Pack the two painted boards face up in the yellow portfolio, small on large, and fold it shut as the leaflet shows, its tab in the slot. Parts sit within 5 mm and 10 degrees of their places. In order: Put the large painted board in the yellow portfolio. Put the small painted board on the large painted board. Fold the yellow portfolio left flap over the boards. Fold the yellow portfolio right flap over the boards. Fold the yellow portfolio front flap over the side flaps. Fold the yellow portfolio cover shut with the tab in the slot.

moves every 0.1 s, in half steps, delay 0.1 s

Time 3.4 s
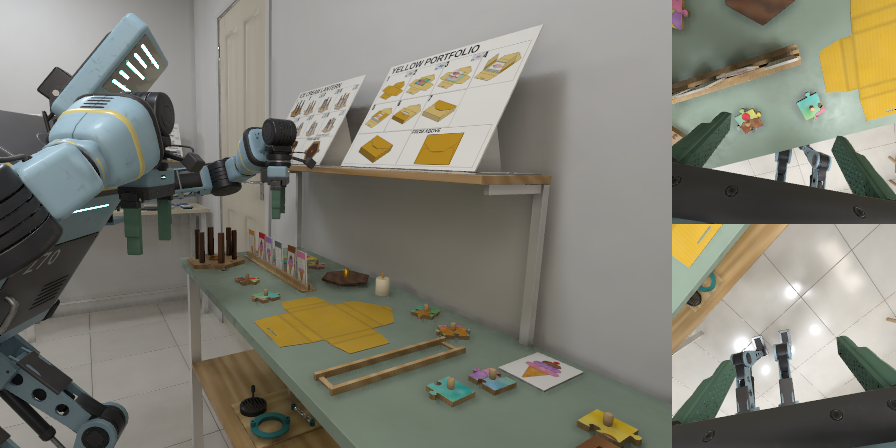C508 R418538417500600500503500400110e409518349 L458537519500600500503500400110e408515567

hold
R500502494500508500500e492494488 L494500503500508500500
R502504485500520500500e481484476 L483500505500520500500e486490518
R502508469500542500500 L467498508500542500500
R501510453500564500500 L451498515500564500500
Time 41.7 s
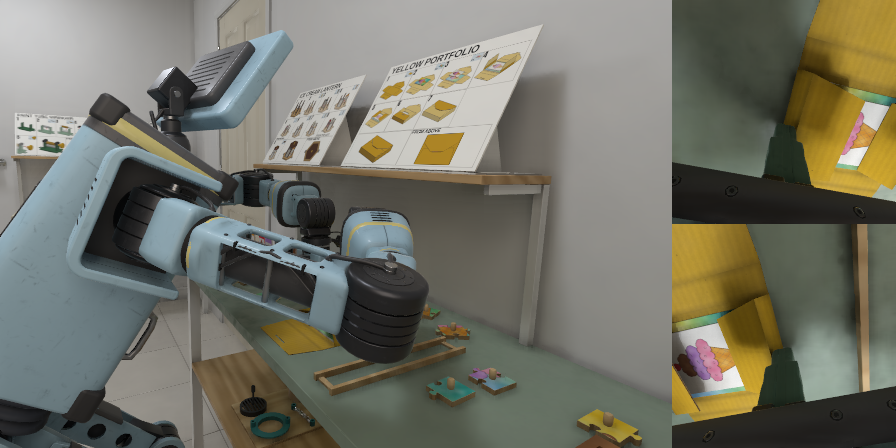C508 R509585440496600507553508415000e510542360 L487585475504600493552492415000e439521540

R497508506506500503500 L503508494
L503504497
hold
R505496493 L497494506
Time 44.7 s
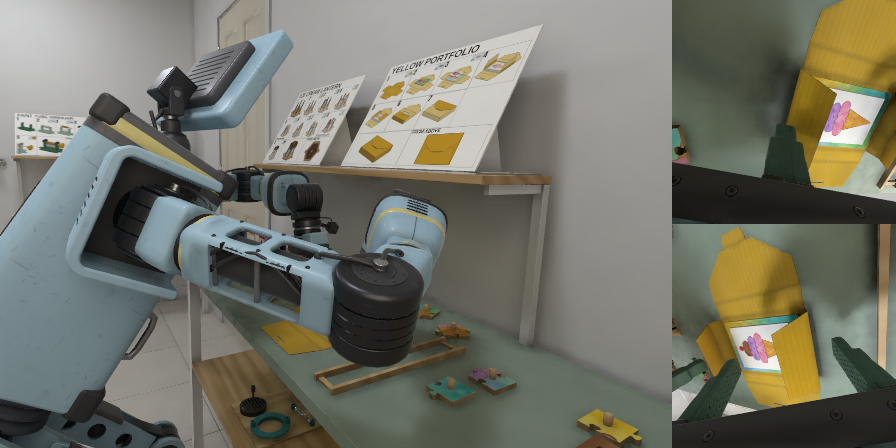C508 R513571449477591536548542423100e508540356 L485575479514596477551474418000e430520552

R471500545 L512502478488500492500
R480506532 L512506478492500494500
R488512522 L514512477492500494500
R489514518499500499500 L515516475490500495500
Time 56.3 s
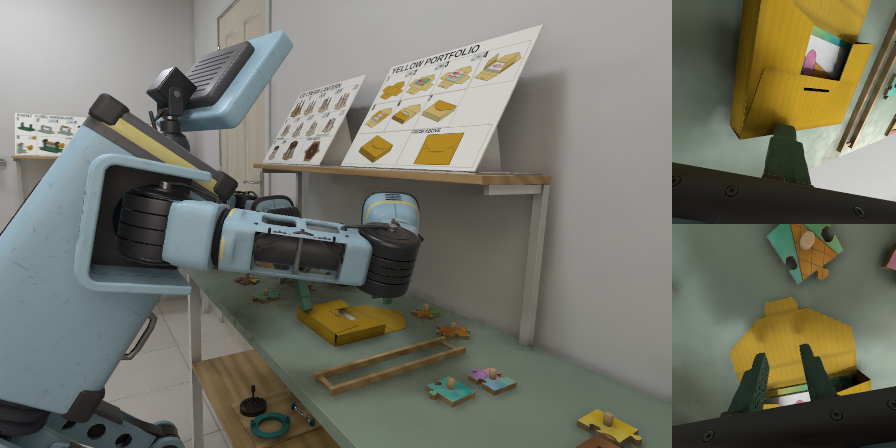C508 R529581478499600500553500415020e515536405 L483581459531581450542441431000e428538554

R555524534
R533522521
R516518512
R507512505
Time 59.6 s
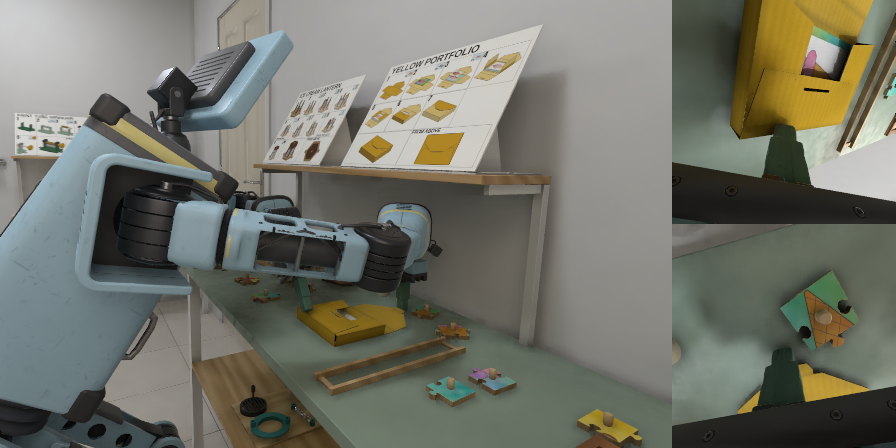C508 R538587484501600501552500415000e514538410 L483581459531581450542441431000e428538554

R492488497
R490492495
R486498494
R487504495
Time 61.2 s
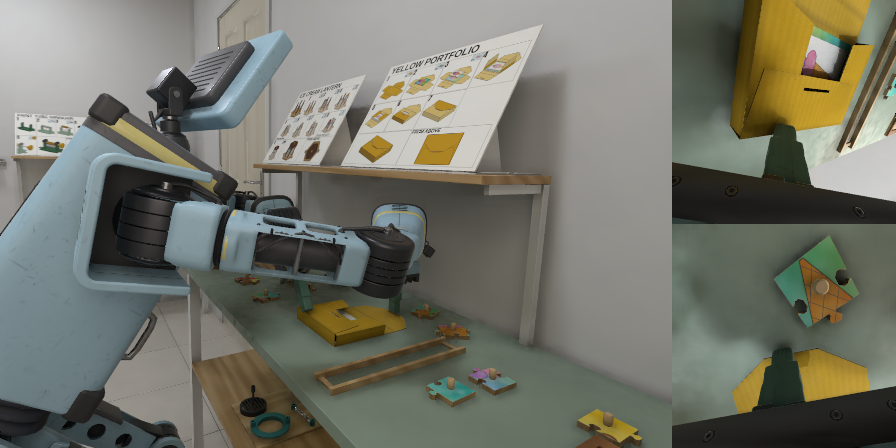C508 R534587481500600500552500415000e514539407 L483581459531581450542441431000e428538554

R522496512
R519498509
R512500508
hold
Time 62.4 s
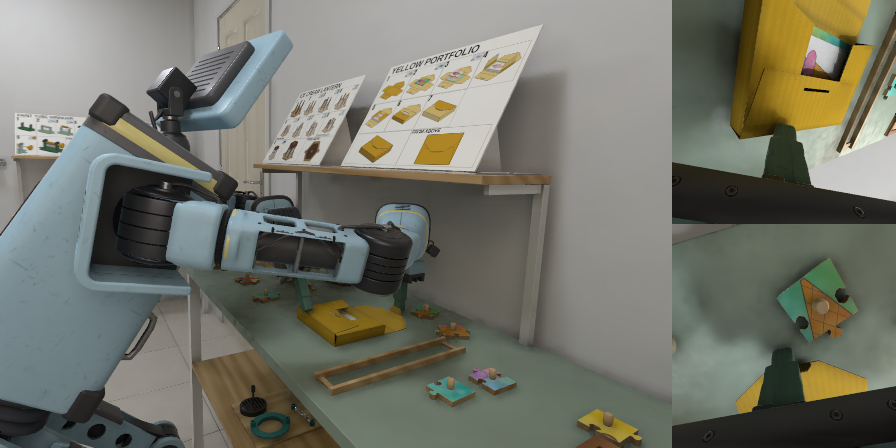C508 R535588482500600501552500414000e514539408 L483581459531581450542441431000e428538554

R497496497
R500490500
R507490505
R510496508
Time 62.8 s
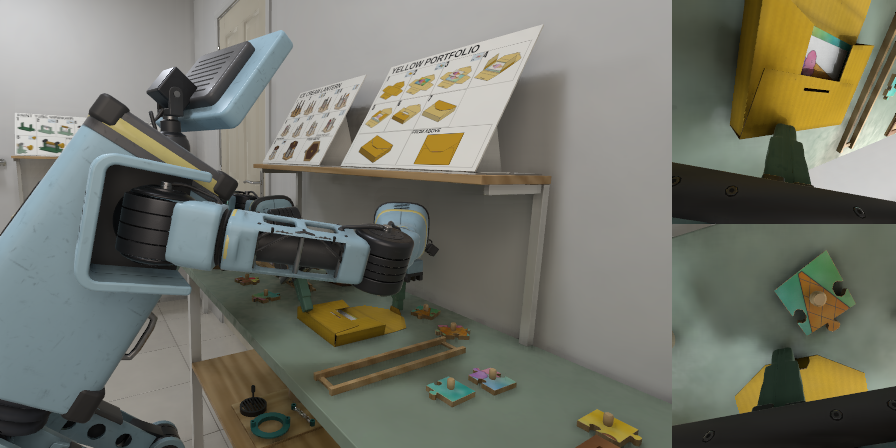C508 R535587482500600500552500414000e514538408 L483581459531581450542441431000e428538554

R507510505
R500520500
R493518495
R492506494
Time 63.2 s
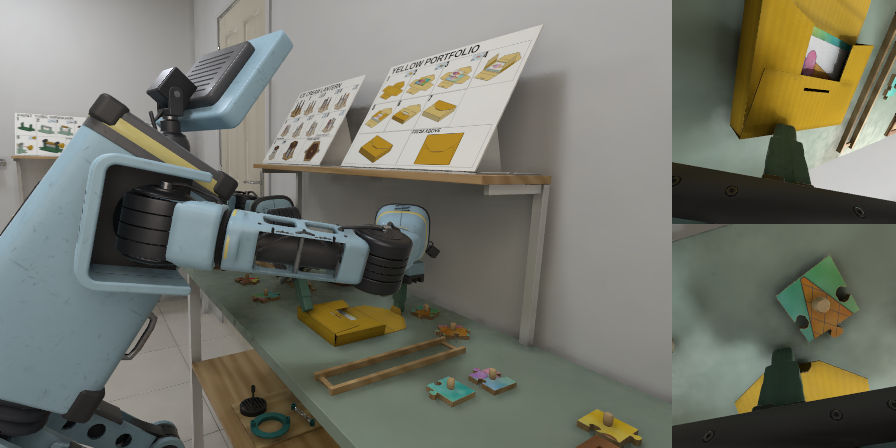C508 R535589482500600501552500414000e514539408 L483581459531581450542441431000e428538554

R493496495
R496490498
R496486498
R494484497
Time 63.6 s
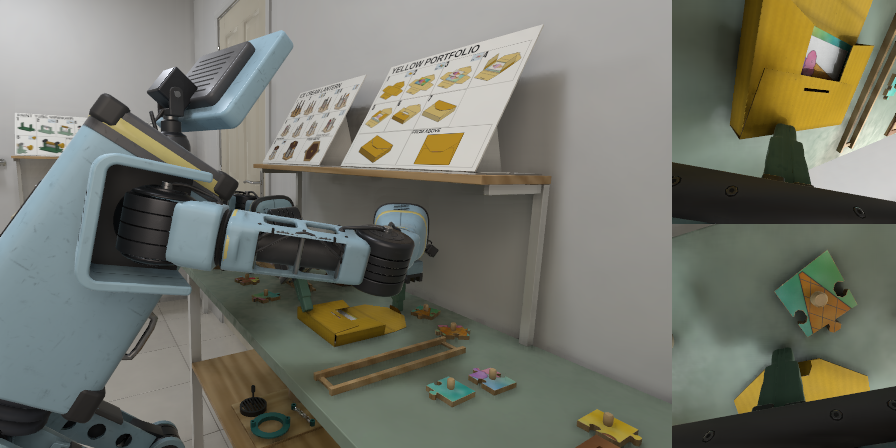C508 R535587482501600501552500414000e514538407 L483581459531581450542441431000e428538554

R493482495
R492480497
R490480495
R486482494
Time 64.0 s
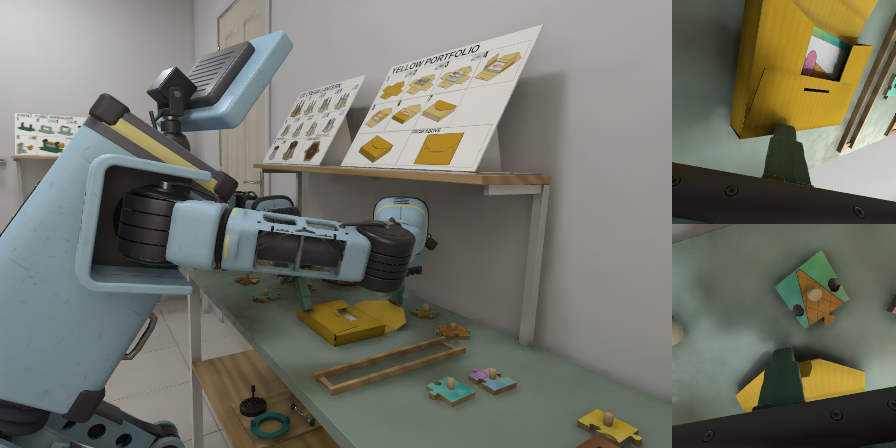C508 R534582481501600501552500414000e515536406 L483581459531581450542441431000e428538554

R482484489
R478486488
R474490486
R471496483
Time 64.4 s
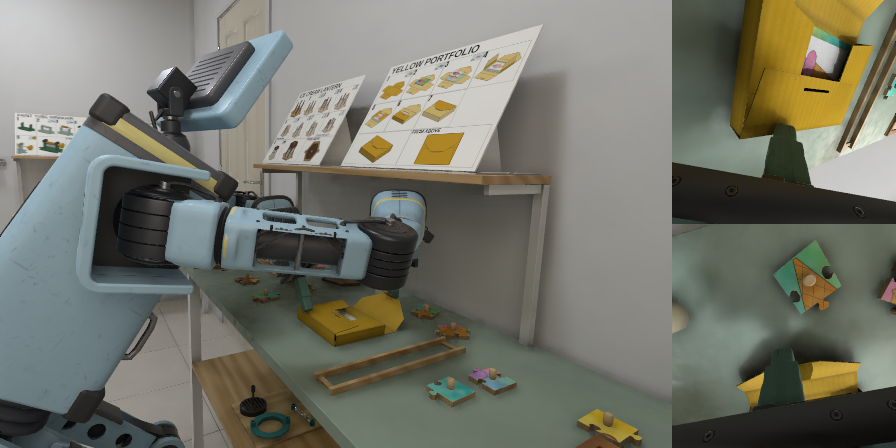C508 R530578479501600501552500414000e515535404 L483581459531581450542441431000e428538554

R467500479
R463504474
R460506474
R462508475
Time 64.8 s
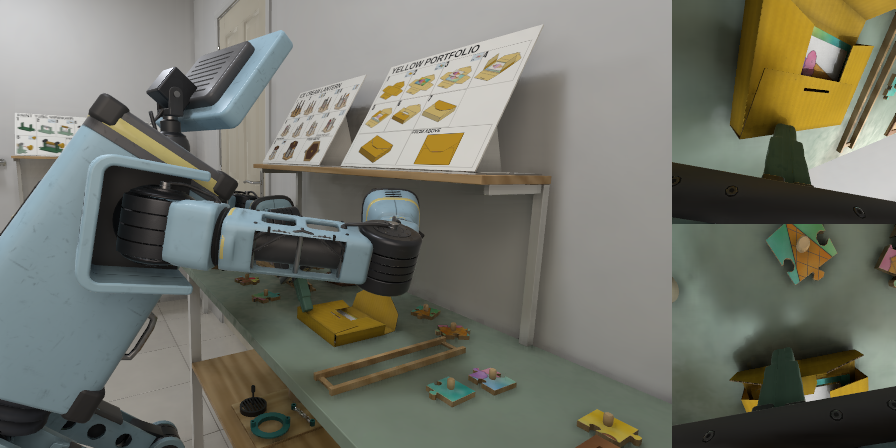C508 R522578474501600501552500414000e516536398 L483581459531581450542441431000e428538554

R478522485
R496538496
R503554500
R507548505
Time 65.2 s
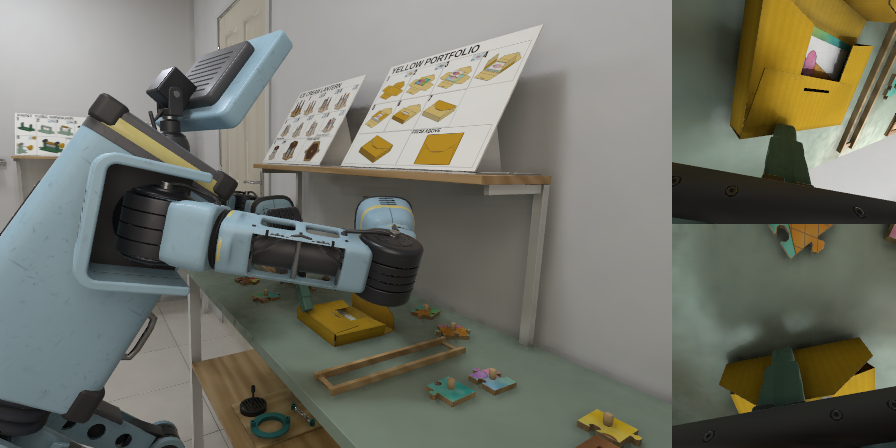C508 R520585472500600500552500414000e516540396 L483581459531581450542441431000e428538554

R504528504
R501510501
hold
hold
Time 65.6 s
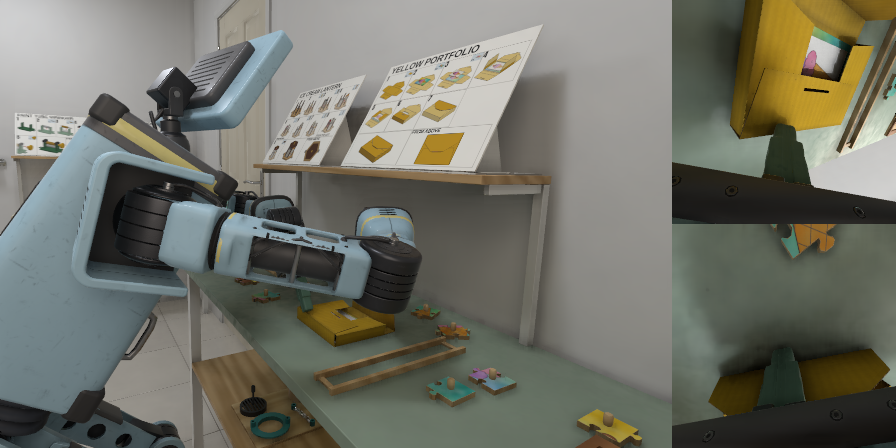C508 R520588473500600500552500414000e515541396 L483581459531581450542441431000e428538554

R497504497
R493506493
hold
R493502495499500501500
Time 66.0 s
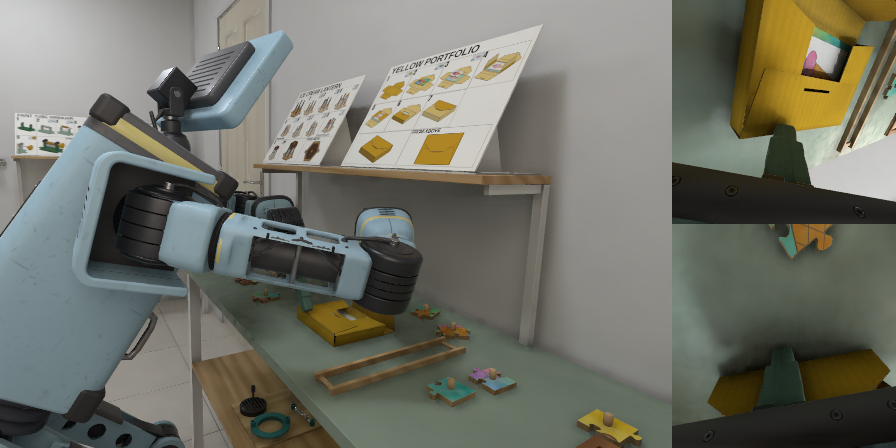C508 R520589472501600501551500414000e515542395 L483581459531581450542441431000e428538554

R493498498
R493492498
R490486495
R489484494
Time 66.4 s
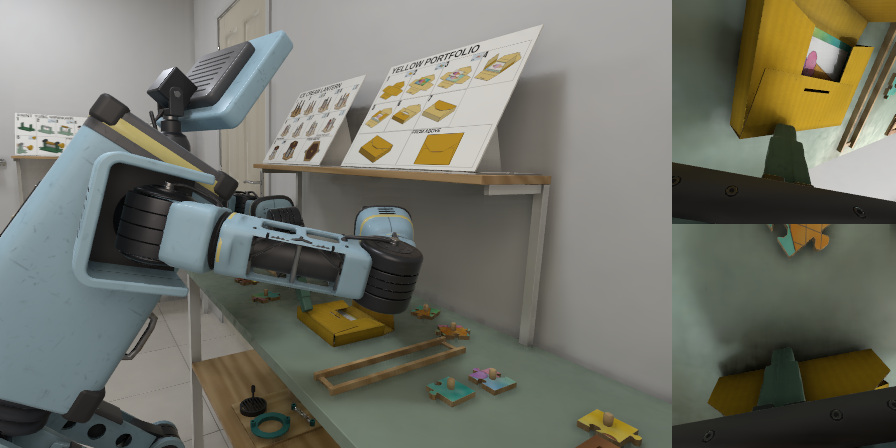C508 R520587472501600501551500414000e516541395 L483581459530581450542441431000e428538554

R486484494
R485486492
R482488489
R482490489
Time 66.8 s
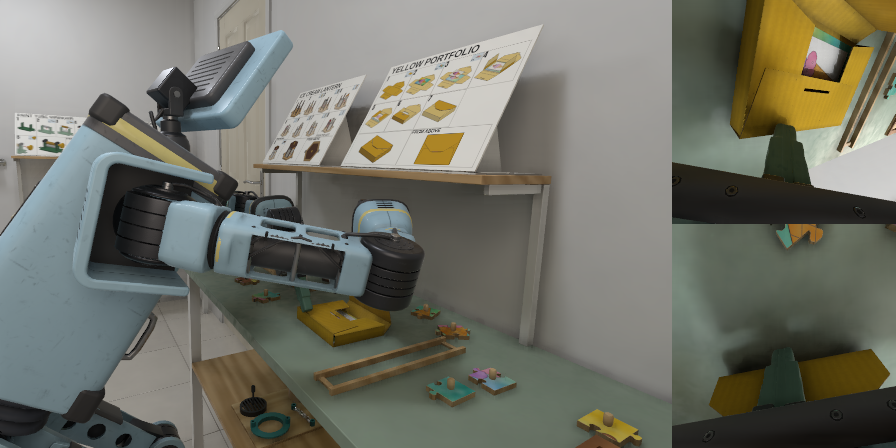C508 R517583470501600501551500414000e516539394 L483581459531581450542441431000e428538554

R485496492
R489498494
R493494493
R498488491
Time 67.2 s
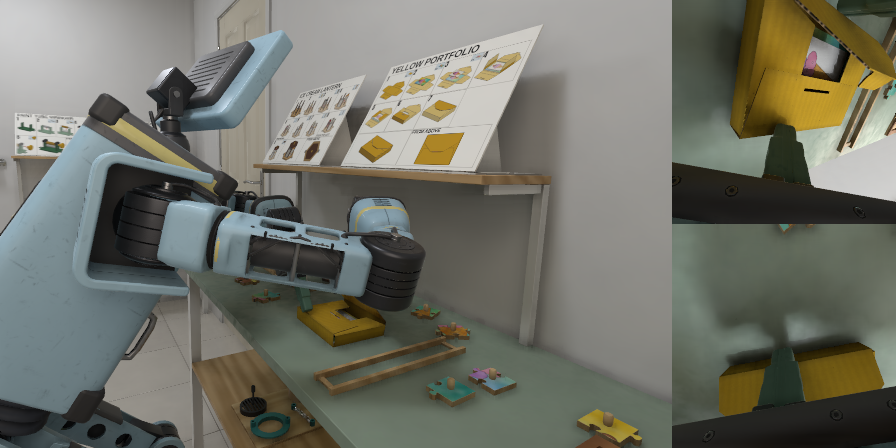C508 R514581469501600500552500414000e516539392 L483581459531581450542441431000e428538554

R496484490
R492486485
R487490485
R482496486
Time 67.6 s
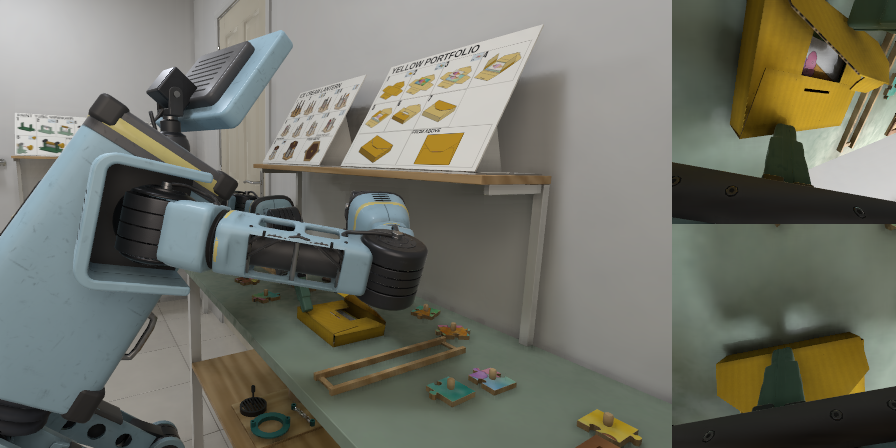C508 R512578466501600500551500414000e516538390 L483581459531581450542441431000e428538554

R479502489
R482506489
R493506495
R501506501
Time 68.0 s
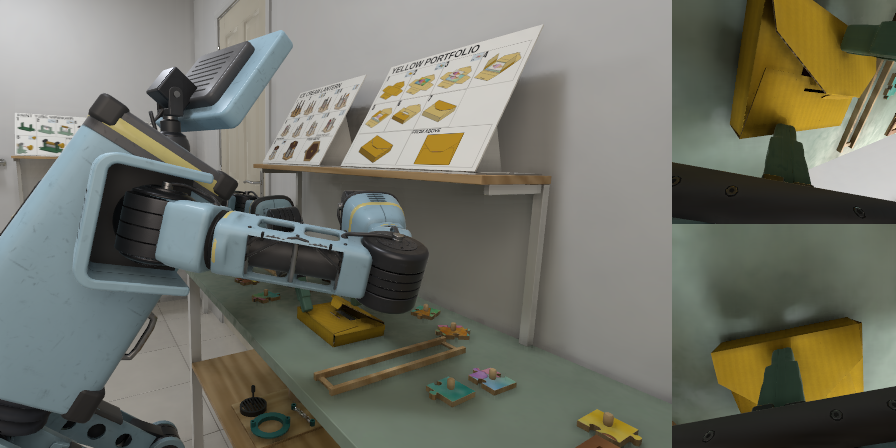C508 R509579464501600501552500414000e516538388 L483581459531581450542441431000e428538554

R507504505
R507504505
hold
hold
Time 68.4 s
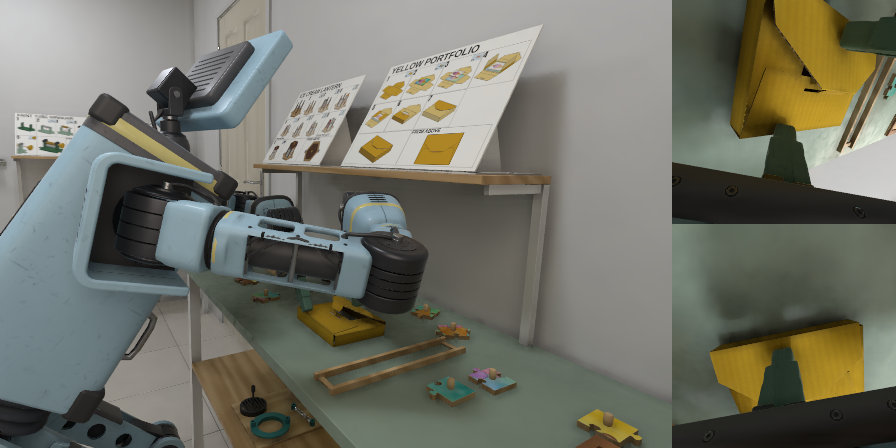C508 R510579464500600500552500414000e516538389 L483581459531581450542441431000e428538554

hold
R510496508500502500500
R521490514500504500500
R530488518
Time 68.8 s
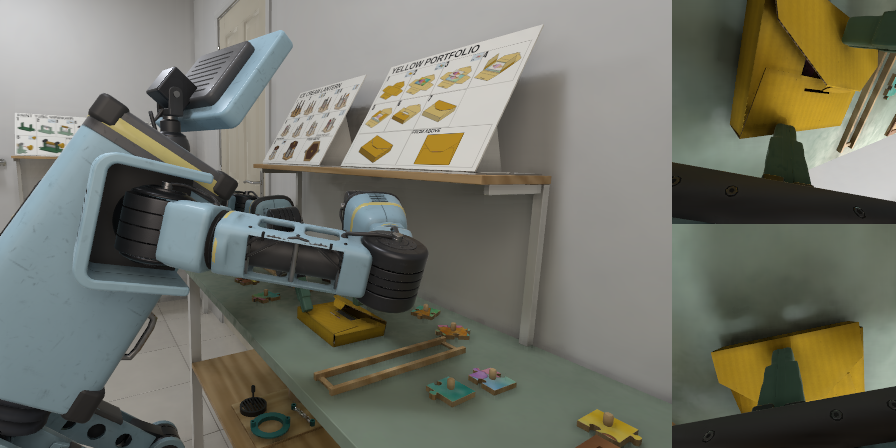C508 R512578466500600500550500414000e516538390 L483581459531581450542441431000e428538554

R533492519
R540502518
R546512512
R547514495
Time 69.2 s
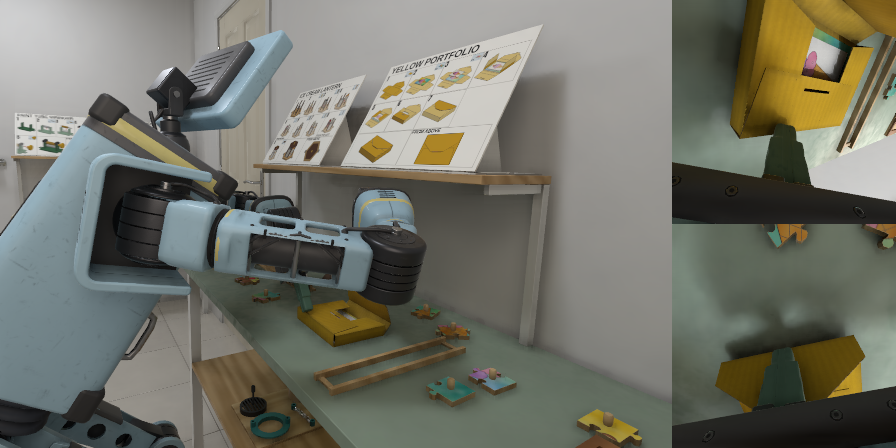C508 R520578469500600500550500413000e516537393 L483581459531581450542441431000e428538554

R548512473
R555510445
R563512424
R559512414
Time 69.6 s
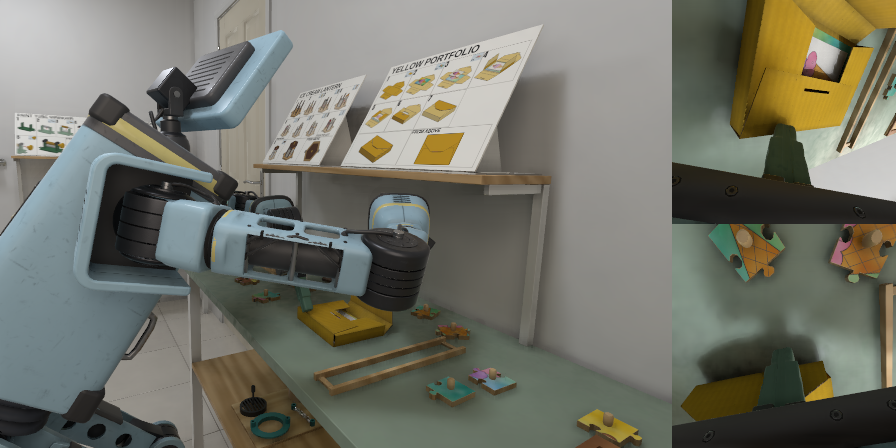C508 R531580458500600500550500413000e516537384 L483581459531581450542441431000e428538554

R543510410
R500510419
R454512434
R420514448501500501500
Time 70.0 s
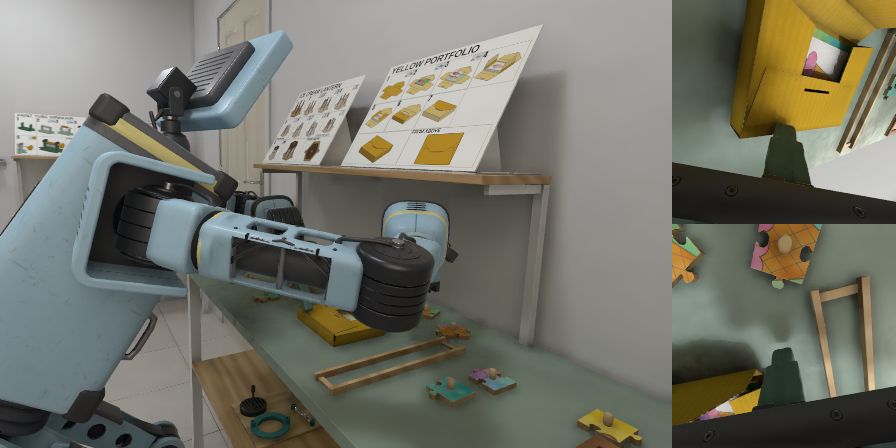C508 R532582441501600501550500413000e513537367 L483581459531581450542441431000e428538554

R407512457504500504500
R417508470505500506500e481496450
R437506484505500506500
R462504505507500505500
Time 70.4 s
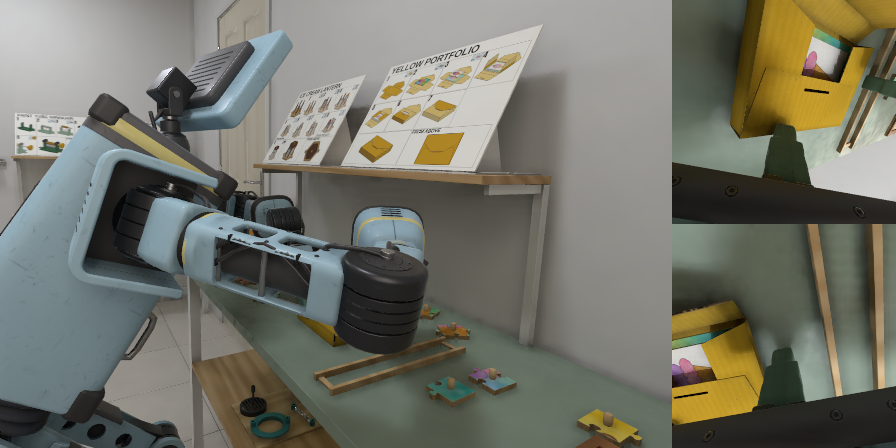C508 R514584434498600504550505414000e509537356 L483581459531581450542441431000e428538554

R478504520507500505500
R486504523504500504500
R492502518
R497500511
